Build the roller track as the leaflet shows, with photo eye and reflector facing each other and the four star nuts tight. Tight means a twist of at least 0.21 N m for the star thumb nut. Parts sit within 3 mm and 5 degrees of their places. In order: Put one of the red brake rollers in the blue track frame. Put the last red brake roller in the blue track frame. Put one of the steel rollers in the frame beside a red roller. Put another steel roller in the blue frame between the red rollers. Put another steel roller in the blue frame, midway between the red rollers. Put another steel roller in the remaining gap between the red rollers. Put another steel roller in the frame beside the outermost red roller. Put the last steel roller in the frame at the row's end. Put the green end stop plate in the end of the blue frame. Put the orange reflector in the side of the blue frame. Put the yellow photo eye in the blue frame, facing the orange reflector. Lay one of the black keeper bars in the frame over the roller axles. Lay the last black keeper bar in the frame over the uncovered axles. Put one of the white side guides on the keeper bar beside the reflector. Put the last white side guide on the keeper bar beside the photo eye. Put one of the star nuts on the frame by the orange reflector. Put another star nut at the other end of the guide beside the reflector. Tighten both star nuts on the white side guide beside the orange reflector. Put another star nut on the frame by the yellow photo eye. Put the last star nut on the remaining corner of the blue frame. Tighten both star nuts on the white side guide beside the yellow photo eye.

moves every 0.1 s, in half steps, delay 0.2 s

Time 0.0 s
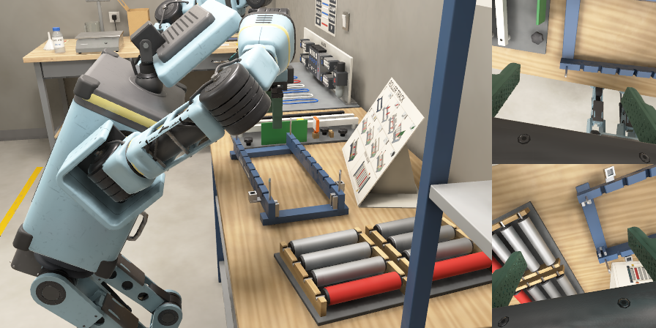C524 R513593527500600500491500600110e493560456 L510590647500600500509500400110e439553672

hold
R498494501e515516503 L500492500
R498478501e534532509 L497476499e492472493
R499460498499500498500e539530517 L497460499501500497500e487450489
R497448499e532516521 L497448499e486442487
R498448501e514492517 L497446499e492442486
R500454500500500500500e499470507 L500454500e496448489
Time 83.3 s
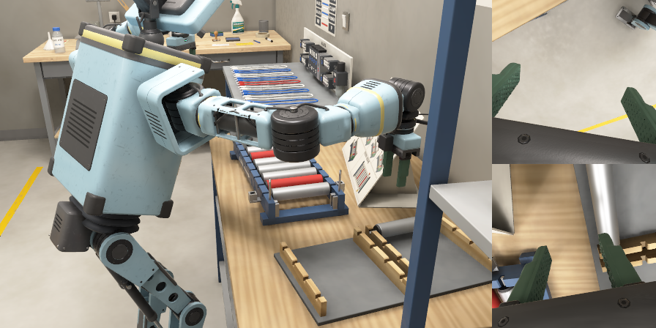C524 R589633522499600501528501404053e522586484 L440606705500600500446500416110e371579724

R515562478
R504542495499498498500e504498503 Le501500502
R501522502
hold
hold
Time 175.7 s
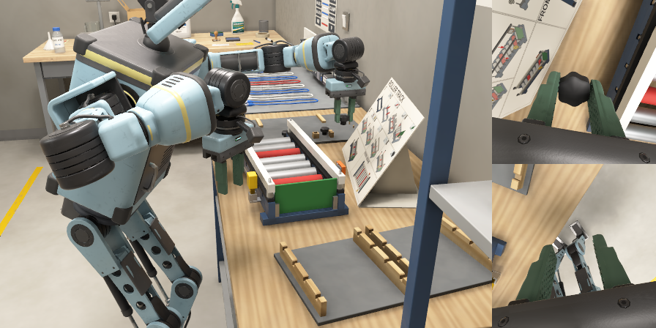C524 R488615483500600499439500421041e427576438 L572625607500600500402500481031e524587666

L480498397
L480498397
L479500398
L479500398e495488412
L479500398e491486407
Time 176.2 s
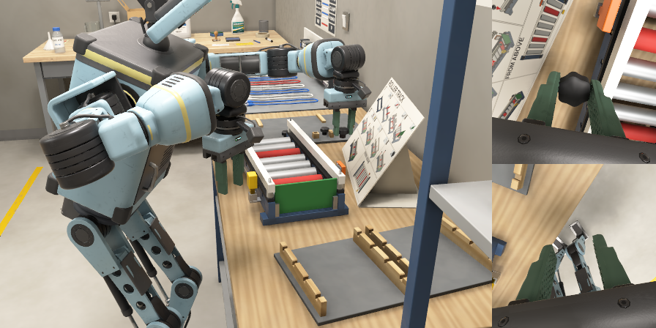C524 R488615483500600499439500421041e427576438 L566625579499600500402500481031e528586644

L479500400e483490407
L481504406e477494408
L484508416e472494415
L489520447
L495526478
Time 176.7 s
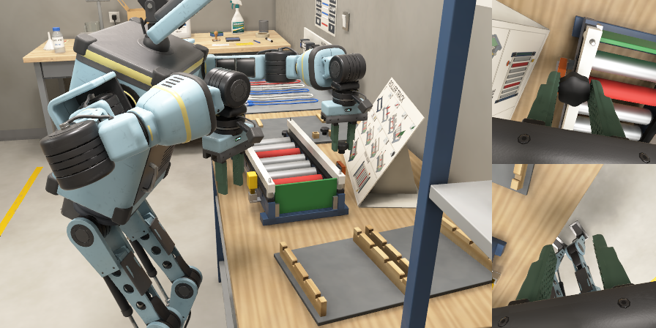C524 R488615483500600499439500421041e427576438 L560626552499600500402500481031e524584618

L500518496
hold
hold
hold
L500514500
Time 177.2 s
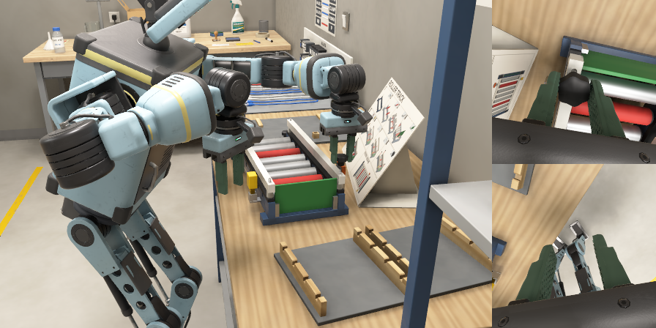C524 R488615483500600499439500421041e427576438 L559630544500600500402500481031e521585611

L500526500
L498530501
L500522500
L500512500
hold
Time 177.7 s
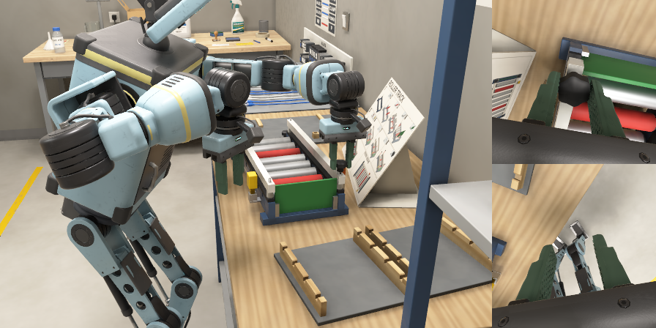C524 R488615483500600499439500421041e427576438 L558635544500600500402500481031e521588612

hold
L500502500500500500510
L500502500500500500508
hold
hold
hold
